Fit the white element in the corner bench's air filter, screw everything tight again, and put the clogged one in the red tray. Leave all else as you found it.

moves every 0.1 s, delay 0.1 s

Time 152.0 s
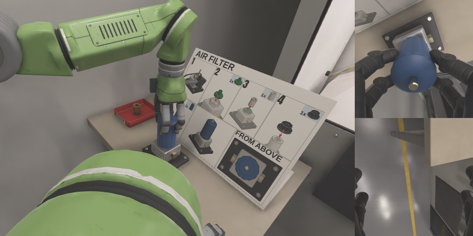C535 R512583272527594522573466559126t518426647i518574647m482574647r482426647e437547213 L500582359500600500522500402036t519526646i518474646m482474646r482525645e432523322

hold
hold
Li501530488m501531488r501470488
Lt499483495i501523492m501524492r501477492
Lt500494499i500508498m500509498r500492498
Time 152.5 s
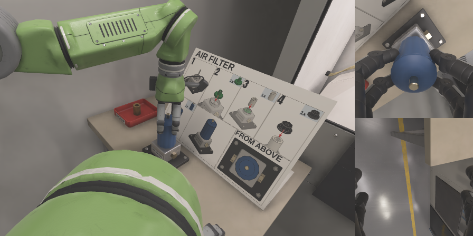C535 R512583272527594522573466559126t518426647i518574647m482574647r482426647e437547213 L500582359500600500504500400037t519526646i518474646m482474646r482525646e432522323

L500498500500498500500t500501500i500499500m500499500r500501500
L499498500500497500500t500501500i500499500m500499500r500501500
L499498499500497500500t500501500i500498500m500498500r500501500
L499499499500495500500t500501500i500498500m500498500r500501500
L500499499500491500500t500505500i500494500m500494500r500506500
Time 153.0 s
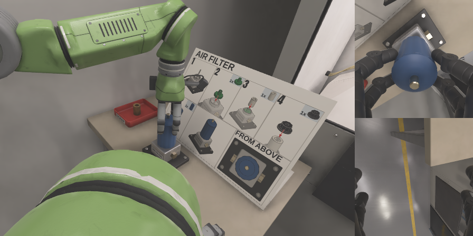C535 R512583272527594522573466559126t518426647i518574647m482574647r482426647e437547213 L500581359500600500507500400042t519529646i518472646m482472646r482528646e432522323

L499499500500478500500t500506500i500493500m500494500r500507500
L499500499500465500500i500495500r500508500
L499500499500453500500r500503500
L499499499501445500500
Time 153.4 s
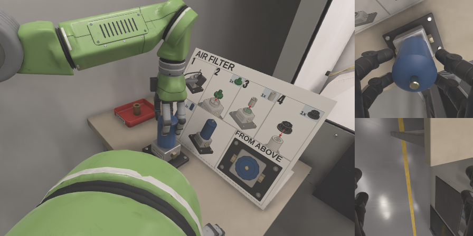C535 R512583272527594522573466559126t518426647i518574647m482574647r482426647e437547213 L500581359500600500537500407053t519535646i518466646m482466646r482534646e432524323

L499500500501441500500
L498500499500440500500
L499500499500440500500
L499499500500441500500
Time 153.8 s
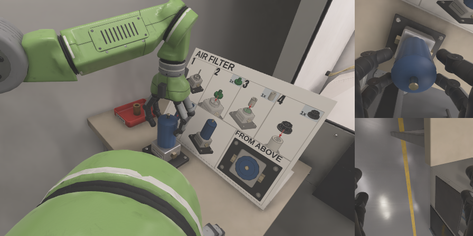C535 R512583272527594522573466559126t518426647i518574647m482574647r482426647e437547213 L500581359500600500594500465054t519535646i518465646m482465646r482535646e432528323

L499499499500441500500
L499499499500440500500i500500501
L499500499500440500500
L499499500500440500500
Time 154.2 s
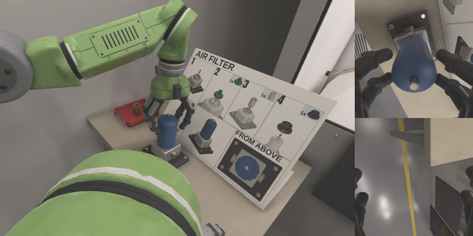C535 R512583272527594522573466559126t518426647i518574647m482574647r482426647e437547213 L500581359500600500587500549054t519535646i518465646m482465646r482535646e433532323

L499499499500440500500
L499499499500441500500
L499500499500441500500
L499500500500440500500
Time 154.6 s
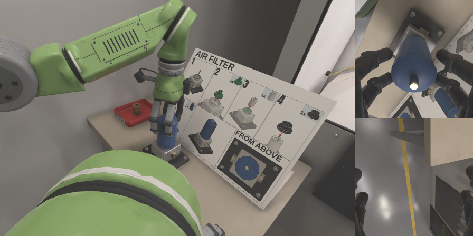C535 R512583272527594522573466559126t518426647i518574647m482574647r482426647e437547213 L500581359500600500518500598054t519535646i518465647m482465646r482535646e433536323

L499499500500440500500
L499499500500440500500
L499499499500440500500
L500499499500440500500
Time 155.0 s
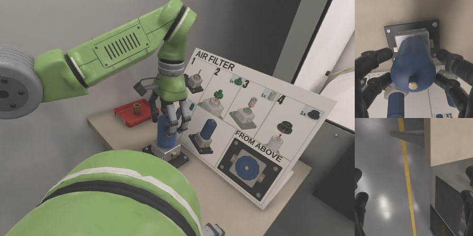C535 R512583272527594522573466559126t518426647i518574647m482574647r482426647e437547213 L500581359500600500436500577054t519535646i518465647m482465646r482535646e434539324

L500499499500441500500
L499500500500441500500
L499499500500441500500
L499499499500440500500
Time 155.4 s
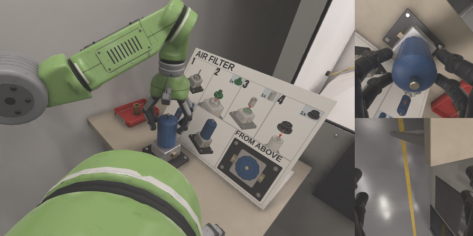C535 R512583272527594522573466559126t518426647i518574647m482574647r482426647e437547213 L500581359500600500400500500054t519535646i518465647m482465646r482535646e435542324

L499499499500440500500
L499500499500442500500
L499499500500451500500
L499499500500462500500
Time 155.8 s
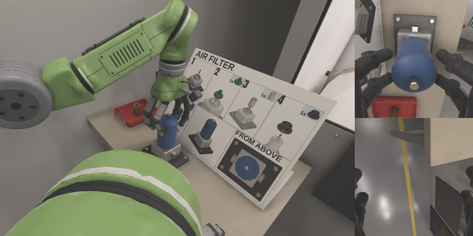C535 R512583272527594522573466559126t518426647i518574647m482574647r482426647e437547213 L500581359500600500435500424054t519535646i518465647m482465646r482535646e436545325

L499499499500479500500
hold
hold
hold
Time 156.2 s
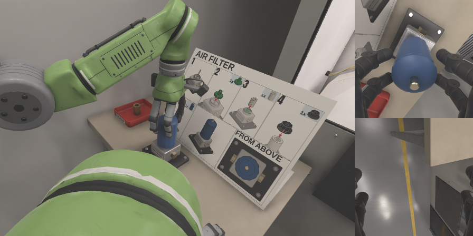C535 R512583272527594522573466559126t518426647i518574647m482574647r482426647e437547213 L500581359500600500466500406054t519535646i518465647m482465646r482535646e436545325

Lt499495501i500506500m500505501r500495501
L498499500500502499500t499489501i500511500m500511501r500489501
L498499500500505499500t500488500i500511500m500511500r500488500
L499499500500508500500t500493498i500510498m500510498r500490498
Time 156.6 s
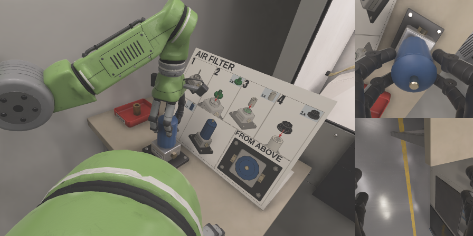C535 R512583272527594522573466559126t518426647i518574647m482574647r482426647e437547213 L500581359500600500464500407042t518529647i518471647m482471647r482529647e436546325

L499500500501516500500t500486495i500521493m500520493r500481494
L499500500501526500500t500484494i500525491m500524492r500478492
L499499499500540500500t500483494r500478492
L499499499500551500500
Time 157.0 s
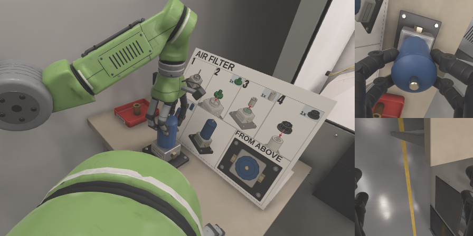C535 R512584272527594522573466559126t518426647i518574647m482574647r482426647e437547213 L500582359500600500438500421037t519527646i518474646m482474646r482526646e436545325

L499499499500555500500t499482494i500527490m500526491r500475491
L499498499500556500500t499480493i500530488m500529488r500472489
L499498500500557500500t499477491i500533485m500532486r500469487
L499498500500557500500
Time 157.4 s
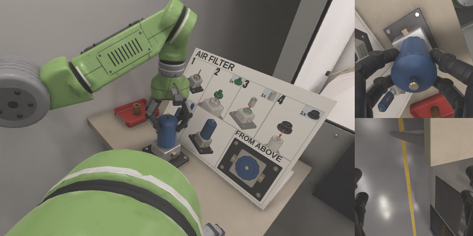C535 R512584272527594522573466559126t518426647i518574647m482574647r482426647e437547213 L500582359500600500400500490036t519526646i518474646m482474646r482526646e435544324

L499498500500556500500i500533486
L499498500500556500500t499478492
L498498500500556500500
L498498500500556500500
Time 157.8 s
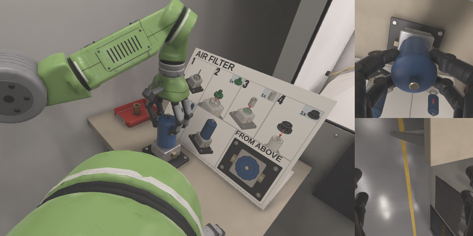C535 R512583272527594522573466559126t518426647i518574647m482574647r482426647e437547213 L500582359500600499425500567036t519526646i518474646m482474646r482526646e435541324

L499498500500556500500
L499498500500556500500
L498498500500556499500
L499498500500557499500
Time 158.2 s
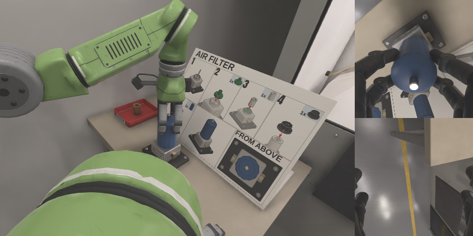C535 R512583272527594522573466559126t518426647i518574647m482574647r482426647e437547213 L500582359500600499498501600036t519526646i518474646m482474646r482526646e434538324

L499498500501556500500
L499498500501556500500
L499498500500556500500
L499498500500557500500
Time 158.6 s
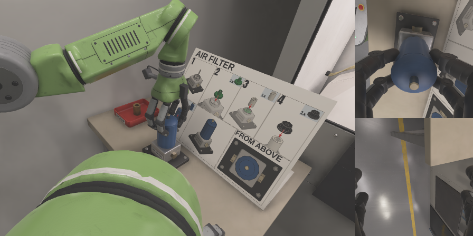C535 R512583272527594522573466559126t518426647i518574647m482574647r482426647e437547213 L500582359500600500572500569036t519526646i518474646m482474646r482526646e433535323

L499498500500557500500
L499498500500556500500
L499498500500556500500
L499498500500556500500
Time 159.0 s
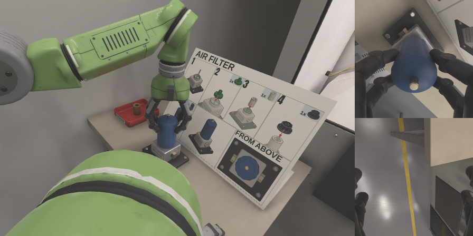C535 R512583272527594522573466559126t518426647i518574647m482574647r482426647e437547213 L500582359499600500600501494036t519526646i518474646m482474646r482526646e433532323

L499498500500557500500i501533486m501531487r501469488
L499498500500557500500i501533486m501531487r501469488
L499498500500557500500i501533486m501531487r501469488
L499498500500554500500i501533486m501531487r501469488
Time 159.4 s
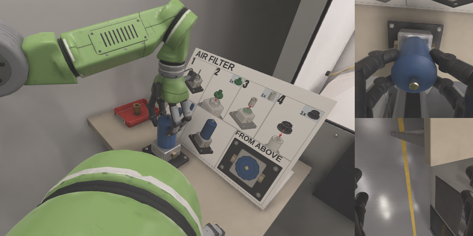C535 R512583272527594522573466559126t518426647i518574647m482574647r482426647e437547213 L500582359500600500563501422036t519526646i518474646m482474646r482526646e432529323

L499498500500547500500i501533486m501531487r502469488
L499498500500537500500i502533486m502531487r502469488
L499498500500521500500i502533486m502531487r502469488
Li502533486m502531487r502469488
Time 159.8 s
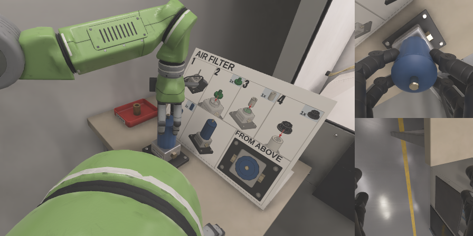C535 R512584272527594522573466559126t518426647i518574647m482574647r482426647e437547213 L500582359500600500506500400036t519526646i518475646m482474646r482526646e432526322

L499498499500501500500t498480493i502530488m502528489r502472489
Lt498483494i502526490m502525491r502476491
Lt499489497i501518494m501517495r502484495
L499498500500499500500t500496499i501506499m501506499r501494499
L499498499500498500500t501500500i500499500m500499500r500500501
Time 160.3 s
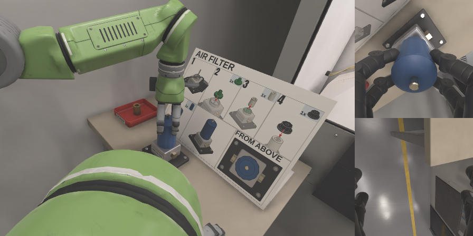C535 R512584272527594522573466559126t518426647i518574647m482574647r482426647e437547213 L500582359500600500503500400037t519527646i518474646m482474646r482526646e432525323

L499498499500497500500t501500500i500499500r500501500
L499499499500497500500t500501500i500499500m500499500
L499499500500495500500t500502500i500499500m500499500r500502500
L499499500500490500500t499505500i500494500m500494500r500505500
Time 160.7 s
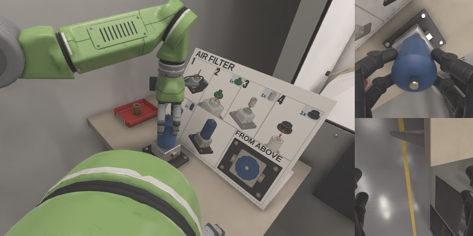C535 R512583272527594522573466559126t518426647i518574647m482574647r482426647e437547213 L500582359500600500507500400041t520529646i518472647m482472647r482528647e432525323

L499499499500478500500t499507500i500492500m500493500r500507500
L499500499500466500500t499505500r500507500
L499500499500456500500t499502500i500497500m500497500r500504500
L499500499500450500500r500501500
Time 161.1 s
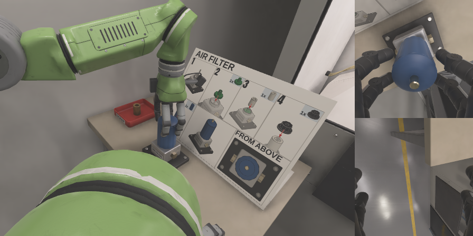C535 R512583272527594522573466559126t518426647i518574647m482574647r482426647e437547213 L500582359500600500536500407054t519535646i518466647m482466647r482534647e432527323

L499499499500448500500r500499500
L499499500501447500500
L499499500501447500500
L499499499500447500500
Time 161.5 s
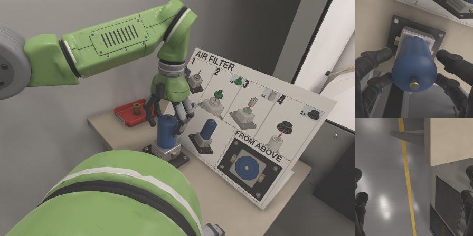C535 R512583272527594522573466559126t518426647i518574647m482574647r482426647e437547213 L500582359500600500590500456055t518535646i518465647m482465647r482535647e432530323

L499500499500448500500
L499500499500447500500
L499499499500447500500
L499499500500449500500
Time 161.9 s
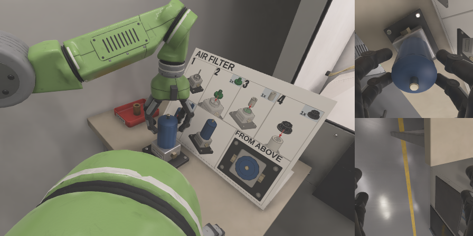C535 R512583272527594522573466559126t518426647i518574647m482574647r482426647e437547213 L500582359500600500595500532055t518535646i518465647m482465647r482535647e433534323

L499499500500455500500
L499499499500464500500
L499500499500479500500
hold
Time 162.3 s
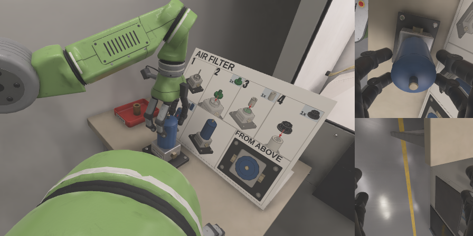C535 R512583272527594522573466559126t518426647i518574647m482574647r482426647e437547213 L500582359500600500556500583055t518535646i518465647m482465647r482535647e433536324

L499499499500499500500
hold
Lt500497500i500503500m500503500r500497500
L499499500500502500500t500492500i500508500m500508500r500492500
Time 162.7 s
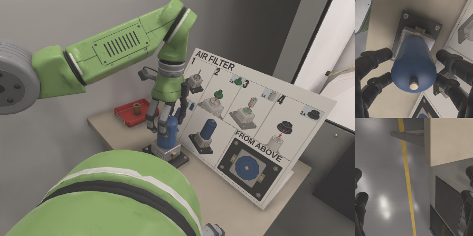C535 R512583272527594522573466559126t518426647i518574647m482574647r482426647e437547213 L500582359500600500550500587055t518535646i518465647m482465647r482535647e433537324

L499499500500503500500t500488500i500512500m500512500r500488500
L500499499500504500500t500494499i500509498m500509498r500491498
L499500499500507500500t500487496i500520494m500521494r500480494
L499500499500516500500t500479492i500530487m500532487r500469487
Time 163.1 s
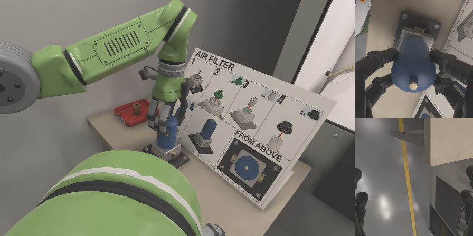C535 R512583272527594522573466559126t518426647i518574647m482574647r482426647e437547213 L500582359500600500554500584039t518527646i518473646m482472646r482527646e434536324

L499499500500527500500t500477491i500532487m500533486r500467486
L499499500500540500500t500478492
L499499500500549500500
L499499499500553499500
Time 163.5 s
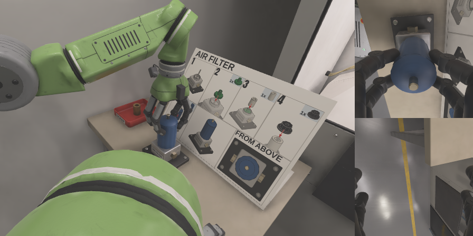C535 R512584272527594522573466559126t518426647i518574647m482574647r482426647e437547213 L500582359499600500586501551035t519525645i518475645m482474646r482526646e433535323

L499499499500553499500
L499499500500547500500
L499499500500538500500
L499499499500529500500
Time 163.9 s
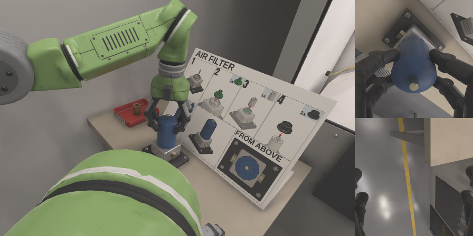C535 R512583272527594522573466559126t518426647i518574647m482574647r482426647e437547213 L500582359500600500598500482035t519525645i518475645m482474646r482526646e433532323

L499499499500523500500
L499499500500518500500
L499499500500515500500
L499499500500512500500
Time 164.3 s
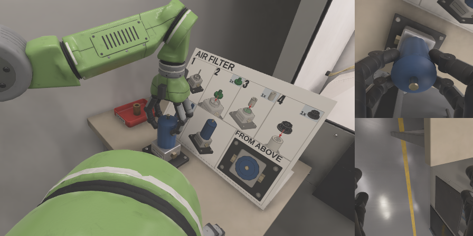C535 R512583272527594522573466559126t518426647i518574647m482574647r482426647e437547213 L500582359500600500588500453035t519525645i518475645m482474646r482526646e433531323

L499499500500510500500
L499499500500509500500
L499499500500509500500
L499498500500509500500
